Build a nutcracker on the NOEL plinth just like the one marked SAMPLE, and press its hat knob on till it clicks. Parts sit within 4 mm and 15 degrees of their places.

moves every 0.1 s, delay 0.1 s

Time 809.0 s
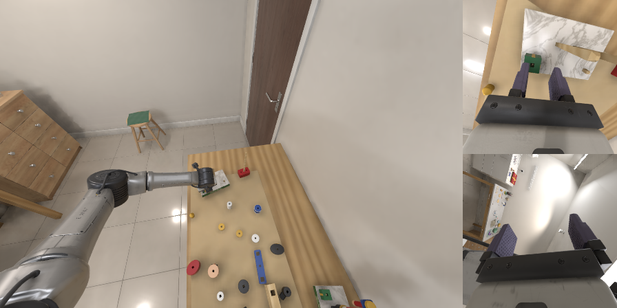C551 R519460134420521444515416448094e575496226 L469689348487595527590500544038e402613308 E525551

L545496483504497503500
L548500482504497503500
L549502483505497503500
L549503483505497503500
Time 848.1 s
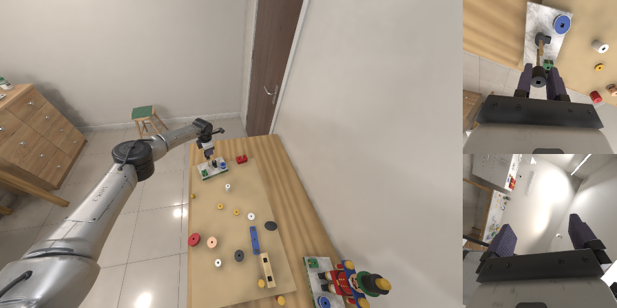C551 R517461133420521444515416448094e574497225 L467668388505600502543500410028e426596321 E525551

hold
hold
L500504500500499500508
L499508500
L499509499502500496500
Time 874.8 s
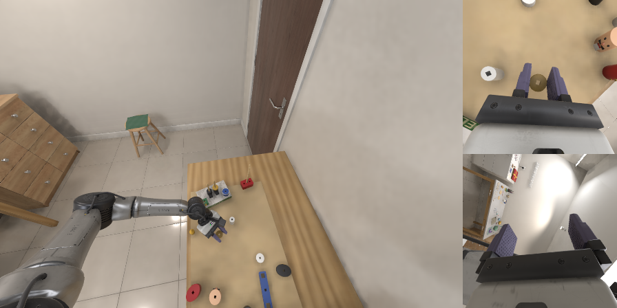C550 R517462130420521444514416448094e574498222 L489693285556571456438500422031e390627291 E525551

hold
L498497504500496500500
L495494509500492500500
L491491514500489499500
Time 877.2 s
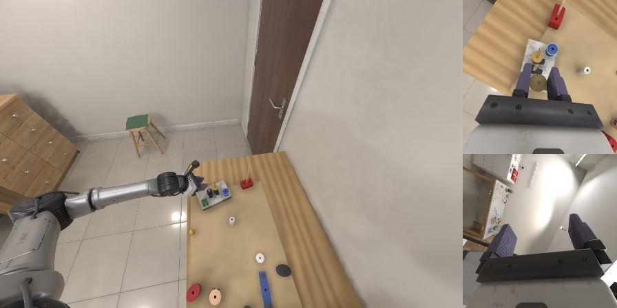C550 R517462130420521444514416448094e574498222 L467668337560570539555500416031e369612284 E525551

L502501501500498500500
hold
hold
L501500500
hold
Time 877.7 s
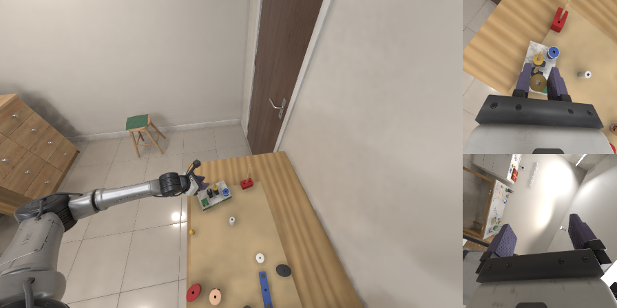C550 R517462130420521444514416448094e574498222 L468668337558570541557500418031e370614283 E525551

hold
hold
L503501503500499500500
L506501506
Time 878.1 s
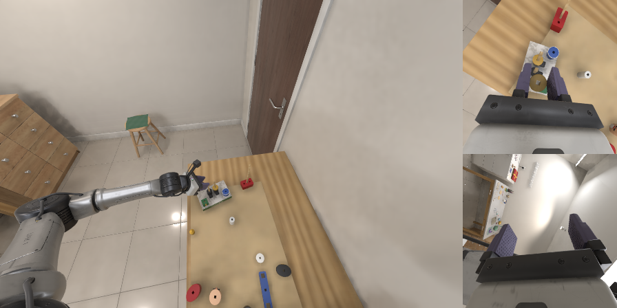C550 R517462130420521444514416448094e574498222 L468668338558570541557500418031e370615283 E525551

L509500508500499500500
L510500508500498500500
L508502507
L505503506e506502505
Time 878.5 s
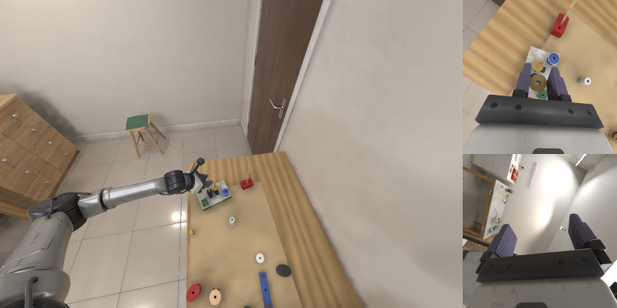C550 R517462130420521444514416448094e574498222 L472668341558570542559500419031e374618285 E525551

L502503503
L501503502
L500505500
L500506499
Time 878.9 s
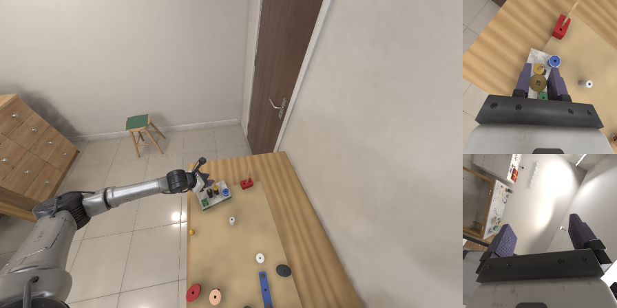C550 R517462130420521444514416448094e574498222 L473670342557570542559500419031e376618286 E525551

L500507500
L500507500
L500504500
hold
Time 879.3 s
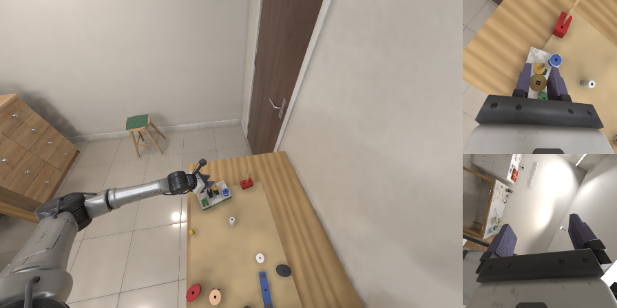C550 R517462130420521444514416448094e574498222 L473673342557570542559500419031e376620286 E525551

hold
L500505500
L500511500
L500518499
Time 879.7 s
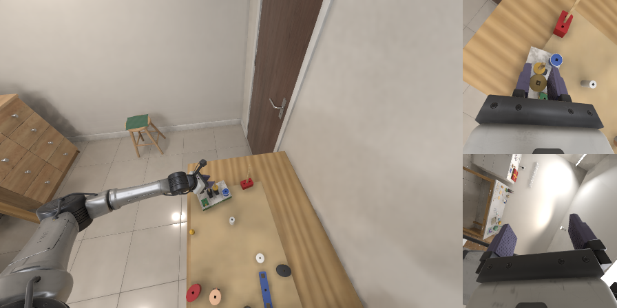C550 R517462130420521444514416448094e574498222 L473674342557570542559500419031e377620286 E525551

L500522500
L500524500
L500524500
L499521500
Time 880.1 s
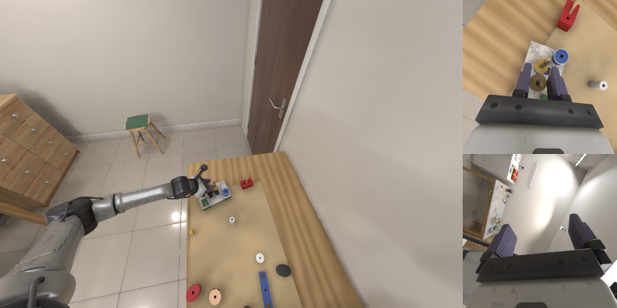C550 R517462130420521444514416448094e574498222 L473684342558570542559500419031e379625284 E525551

L499516500
L500511500
L500506501
L499502501
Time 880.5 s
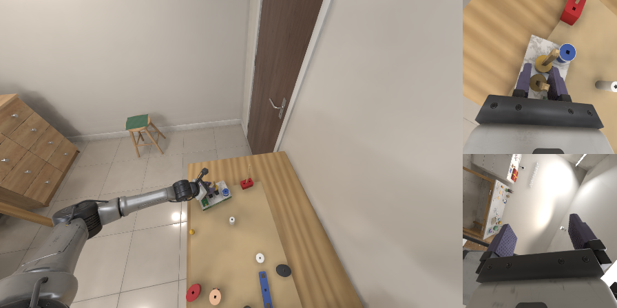C550 R517462130420521444514416448094e574498222 L473690342558570542559500419031e381628283 E525551

L499501500
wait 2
L499501500500500501515
L499501500500500501510
hold
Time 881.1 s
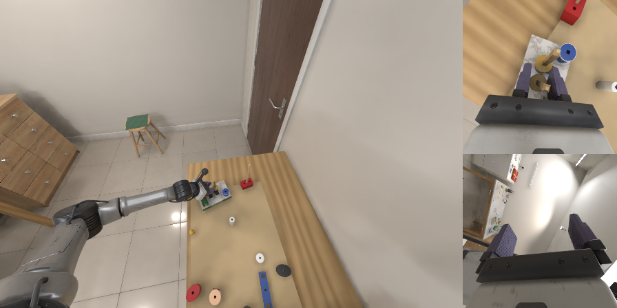C550 R517462130420521444514416448094e574498222 L473690342558570542559500419031e381628283 E525551

hold
hold
hold
L498498498
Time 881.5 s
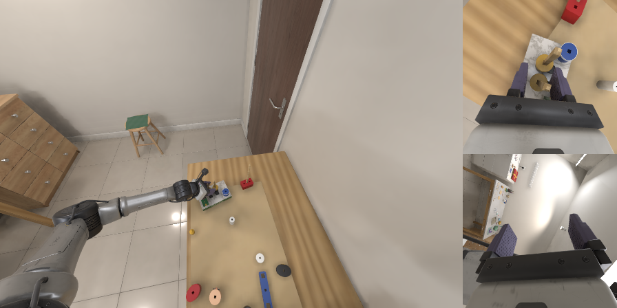C550 R517462130420521444514416448094e574498222 L473691342557570542559501419041e381628283 E525551

L495496495e493494499
L490494490e488491497
L487492483500501500500
L486492473499506500503
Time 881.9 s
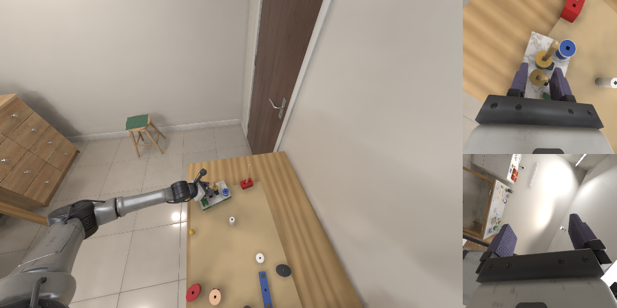C550 R517462130420521444514416448094e574498222 L471689340557570543559501419041e378626282 E525551

L487495465499512501500
L489496460499516502500
L491497455499518502500
L493498453499519502500
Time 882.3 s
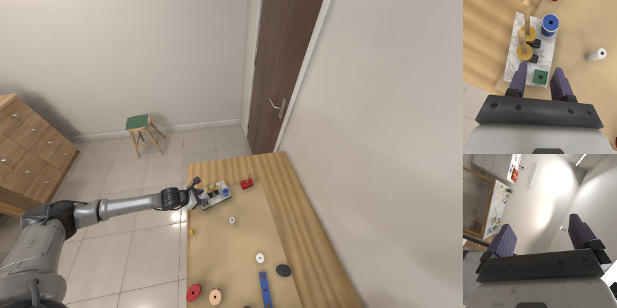C550 R517462130420521444514416448094e574498222 L465686326562572533546501411044e369618280 E525551

L494499452499519502500
L496500451499519502500e492482502
L497501450499519502500e495486503
L497502451499519502500
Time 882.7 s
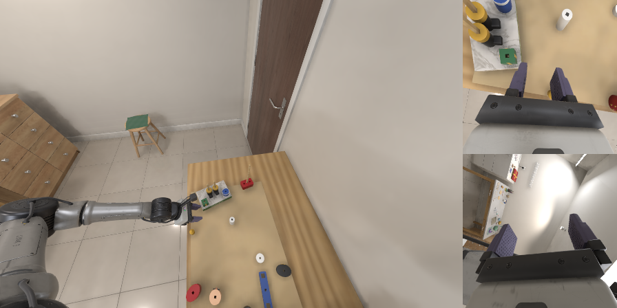C550 R517462130420521444514416448094e574498222 L462686305566574514519501402044e364609279 E525551

L498503452499519503500
L500503452500519503500
L502501451500519502500
L504500451500519502500
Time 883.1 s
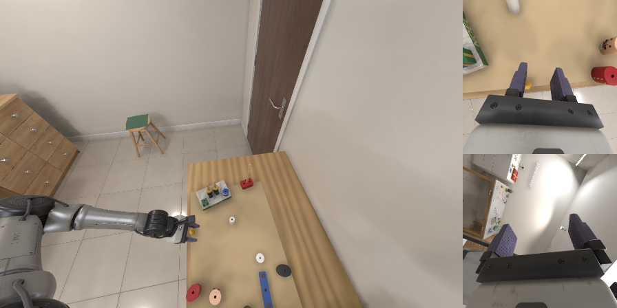C550 R517462130420521444514416448094e574498222 L461687283564577495491501400044e363607279 E525551

L509500453500519502500
L514500455500519502500
L517500457500519502500e518520507
L519500458501519502500
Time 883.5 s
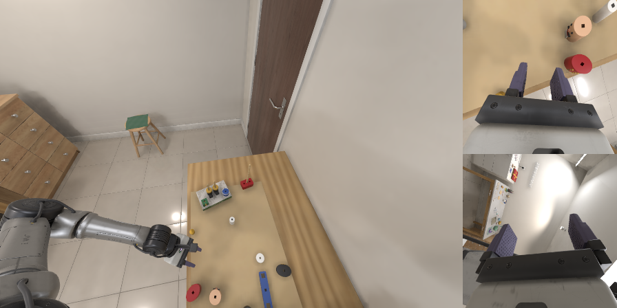C550 R517462130420521444514416448094e574498222 L464687263557579478463501407044e366612279 E525551

L523500459501519502500
L526500458501519502500
L527499460501519502500
L525499462502518502500
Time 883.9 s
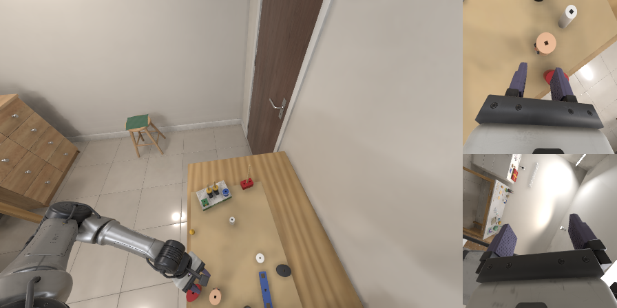C550 R517462130420521444514416448094e574498222 L474687244546581464438501422044e377625282 E525551

L524499461502518502500e545532504
L523500461502518502500e548529503
L522502466501517501500
L519502470501515501500
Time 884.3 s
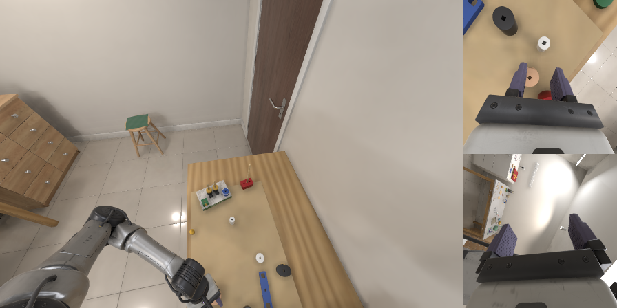C550 R517462130420521444514416448094e574498222 L483687229534583456421501439044e397639283 E525551

L516500476501512501500
L512499483501508501500
L507499489501505500500
L503500493500503500500
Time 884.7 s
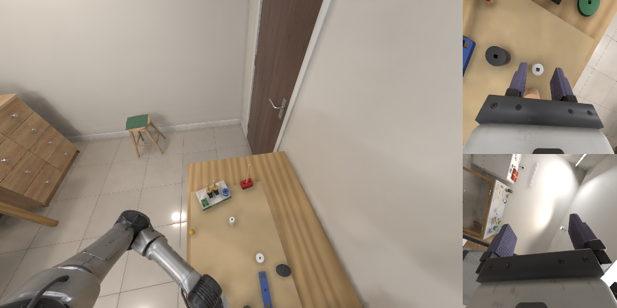C550 R517462130420521444514416448094e574498222 L492687216523584451409500458044e412647282 E525551

L501500496500502500500
hold
L500500500
hold
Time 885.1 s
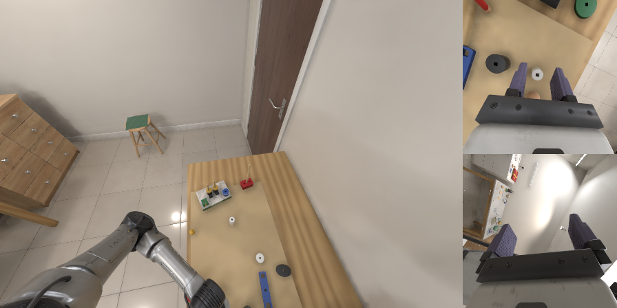C550 R517462130420521444514416448094e574498222 L493687214521585451408501461044e415648281 E525551

hold
L500504499
L500509499500499501500
L499515500
L499519500499499500500
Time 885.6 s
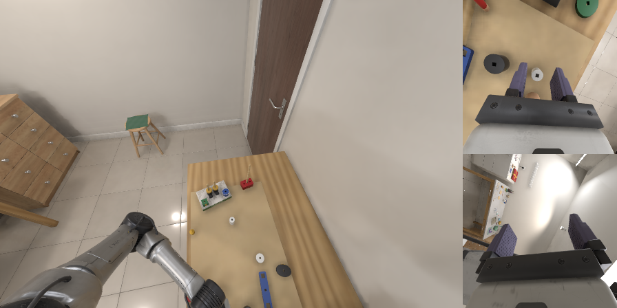C550 R517462130420521444514416448094e574498222 L493689214521585451408500461044e415648280 E525551

L499519501
L499516501500499500500
L500511500
L500506499
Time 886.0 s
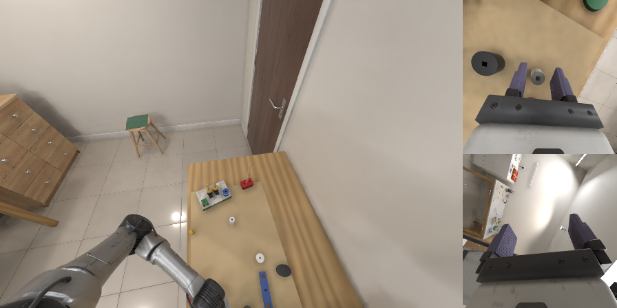C550 R517462130420521444514416448094e574498222 L492697214521584451409500459044e413649279 E525551

hold
hold
L500500500500500500476
hold
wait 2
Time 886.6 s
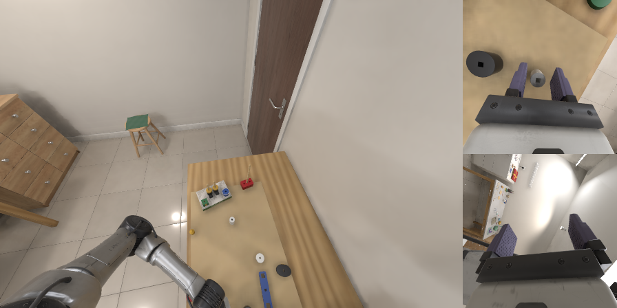C550 R517462130420521444514416448094e574498222 L492699214522584451409500459044e413650278 E525551

hold
hold
hold
hold
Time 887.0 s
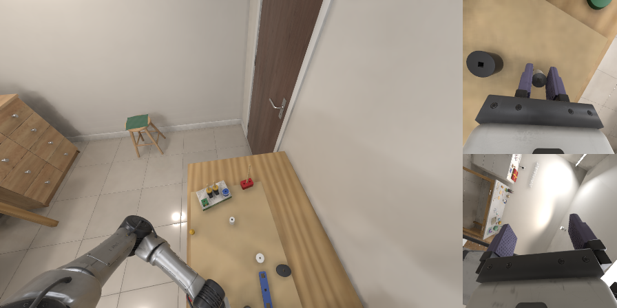C550 R517462130420521444514416448094e574498222 L492699214522584451409500459025e413650278 E525551

L500499500
L500495500
L500489501
L500480503
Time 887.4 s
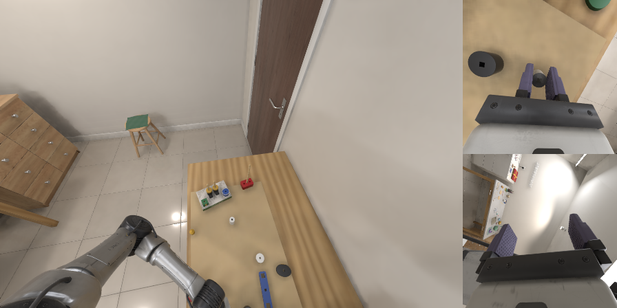C550 R517462130420521444514416448094e574498222 L492697214522584451409500459025e413649278 E525551

L499473504500499500500
L498475505500498500500
L499482506500497500500
L500491504
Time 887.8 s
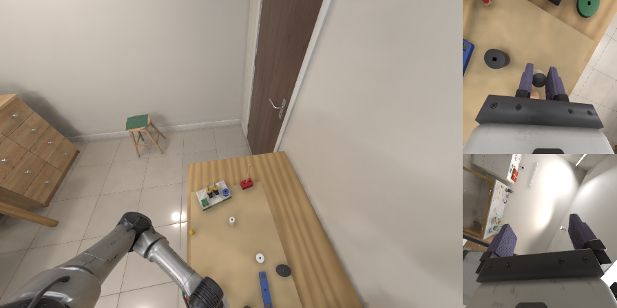C550 R517462130420521444514416448094e574498222 L492687216523585452410500457025e413648281 E525551

L500497501500499500500
L500500500
hold
L500499501
L500492504500498500500
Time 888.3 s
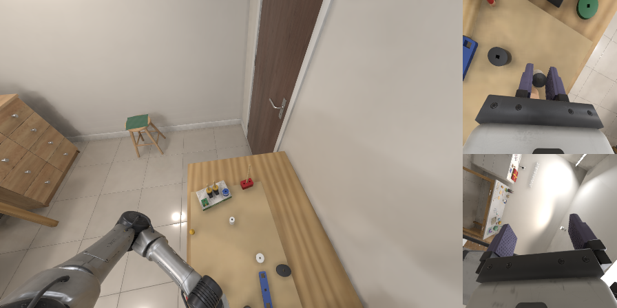C550 R517462130420521444514416448094e574498222 L492685217524584452410500456025e412647281 E525551

L499483509500495500500
L497476519500490500500
L495473529500486500500e480483512
L493478539500484500500e473478514
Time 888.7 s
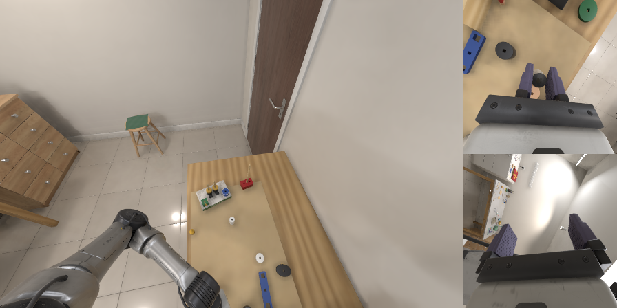C550 R517462130420521444514416448094e574498222 L491679221527585454414500449025e409645283 E525551

L492485545500483500500e467475512
L490490547500482500500e464473508
L489494548500482500500e464472505
L489497549500482500500e467473503
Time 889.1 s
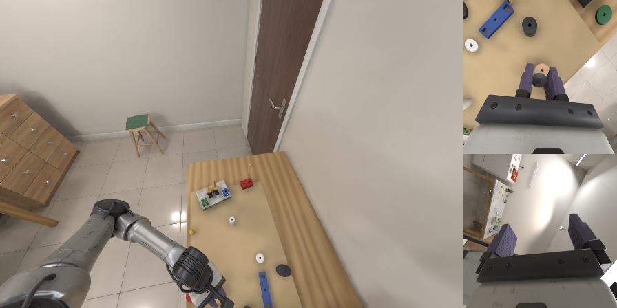C550 R517462130420521444514416448094e574498222 L488671240538585463430500428025e395633288 E525551

L490498550500482500500e471474502
L492498551501482500500e476476501
L494498551501482500500
L494498552500482500500
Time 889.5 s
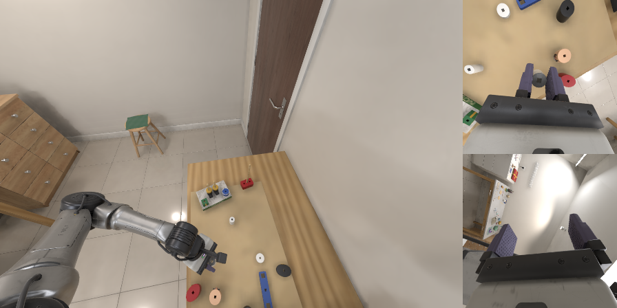C550 R517462130420521444514416448094e574498222 L484670259546585473449500414025e383622290 E525551

L492497552500482500500
L490496552501482500500
L489495551501482500500
L489494550500482500500
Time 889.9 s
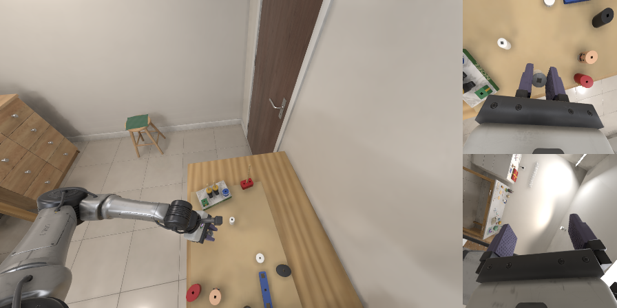C550 R517462130420521444514416448094e574498222 L480668285552585488478500402025e376614289 E525551

L489494551500482500500
L489494552501482500500
L489495553501482500500e498490504
L490495553500482500500
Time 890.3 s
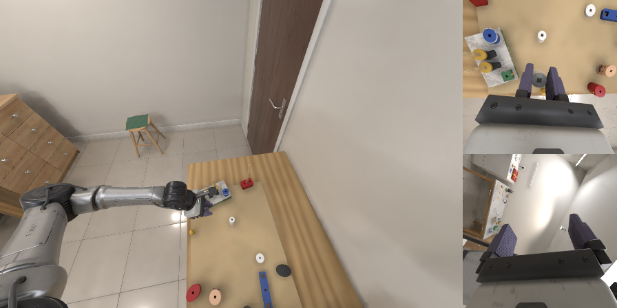C550 R517462130420521444514416448094e574498222 L475666307553585503506500400025e373609290 E525551

L490494550500483500500
L491495543501485500500
L492495536501487500500
L493497527500490500500
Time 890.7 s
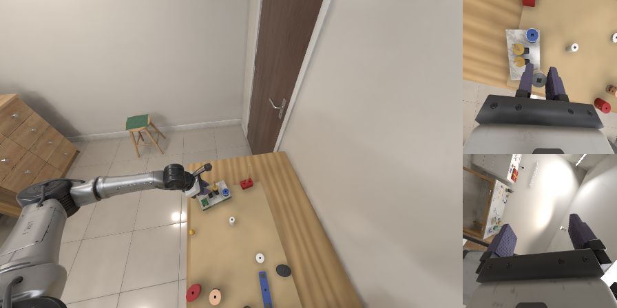C550 R517462130420521444514416448094e574498222 L471663329551585516531500405025e374607292 E525551

L494499520500493500500
L496500511500495500500
L498500505
hold
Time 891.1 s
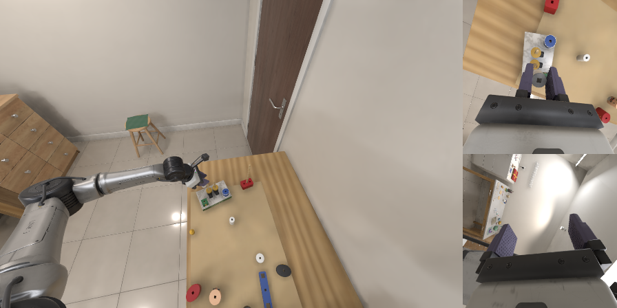C550 R517462130420521444514416448094e574498222 L469662338549585522542500409025e374607292 E525551

L500500501
hold
hold
hold
L502500501500499500500
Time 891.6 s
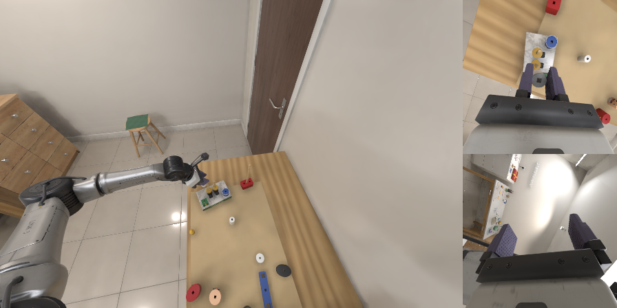C550 R517462130420521444514416448094e574498222 L468663339548585522542500409025e375607293 E525551

L504500503500498500500
L506500504500498500500
L508500504501498500500
L507501503
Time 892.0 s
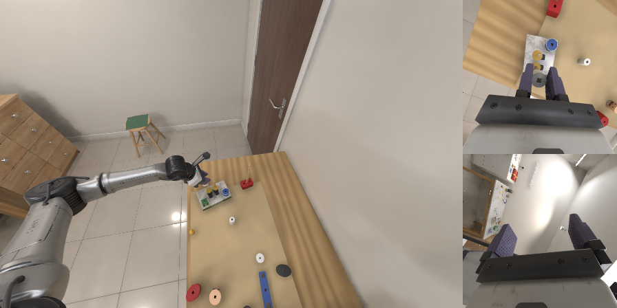C550 R517462130420521444514416448094e574498222 L470663340548584524544500410025e376608293 E525551

L504501502500499500500
L501502501
L501502501500499500500
L500504501
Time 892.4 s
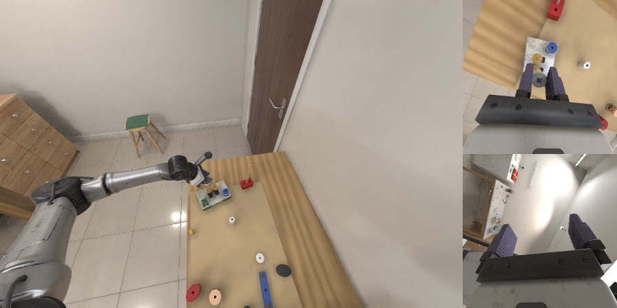C550 R517462130420521444514416448094e574498222 L472663341547584525546500411025e378609294 E525551

L499505501
L499506500
L500506500
hold
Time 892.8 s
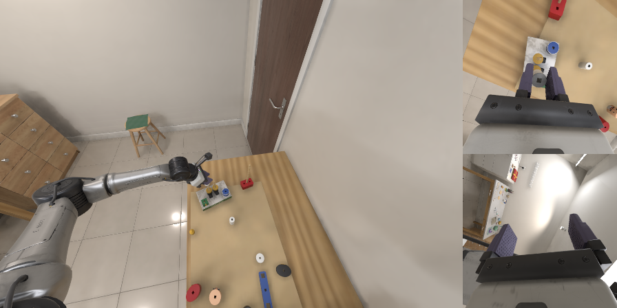C550 R517462130420521444514416448094e574498222 L472665341547584525546500411025e378610294 E525551

hold
L499500500
hold
L499501500
L499504501
L499509501
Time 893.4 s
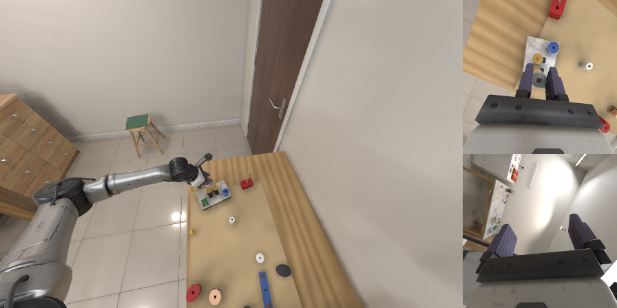C550 R517462130420521444514416448094e574498222 L472666341548584525546500411025e378611294 E525551

L500515500
L500521500
L500524499
L501524499
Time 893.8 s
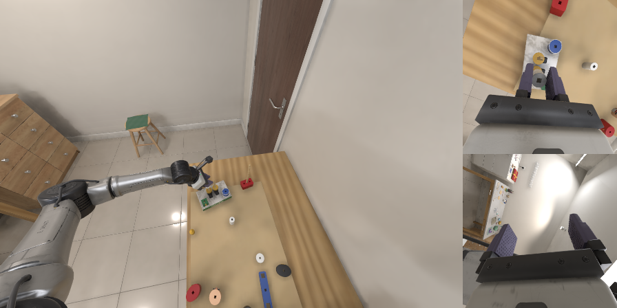C550 R517462130420521444514416448094e574498222 L472672341547584525546500411025e380613293 E525551

L500519499
L500513499
L500508500
L500505500
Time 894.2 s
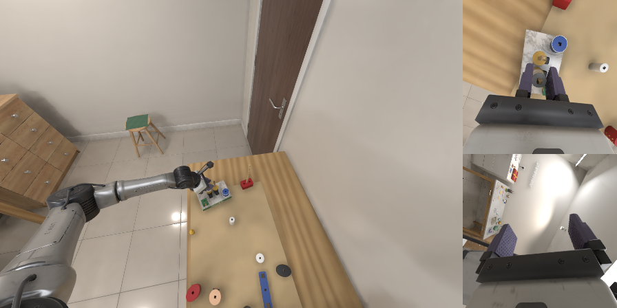C550 R517462130420521444514416448094e574498222 L472681341547584525546500411025e381617292 E525551

hold
hold
L500501500500500500514
L500501500500500500509
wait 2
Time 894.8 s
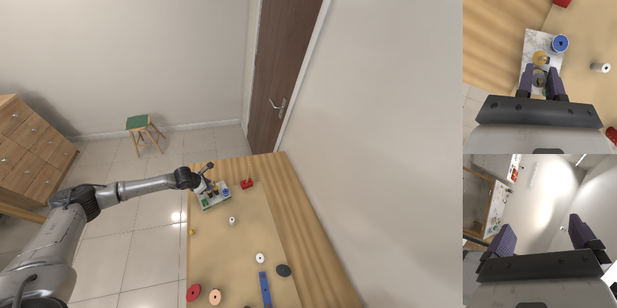C550 R517462130420521444514416448094e574498222 L472682341547584525546500411025e382618292 E525551

hold
hold
L500496500
L500491500e498493503
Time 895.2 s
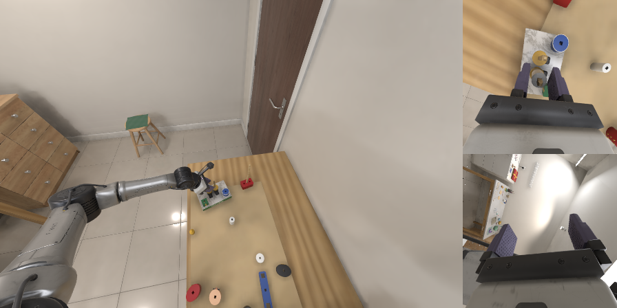C550 R517462130420521444514416448094e574498222 L472682341547585525546500411034e382618292 E525551

L502485499
L504479496500501500500
L509477490500504500510
L515477483500508500500
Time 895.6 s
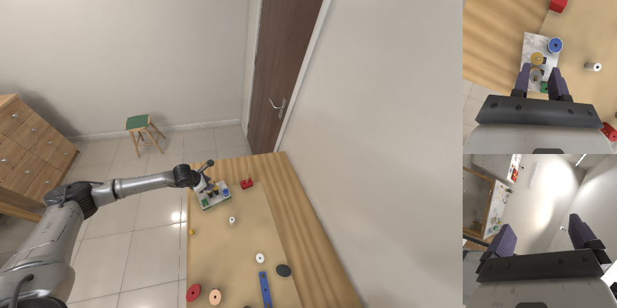C550 R517462130420521444514416448094e574498222 L473675339548584525545500411034e381615293 E525551

L521479475500511500500
L526483469500512500500
L529492466499512500500
L530504465499513500500
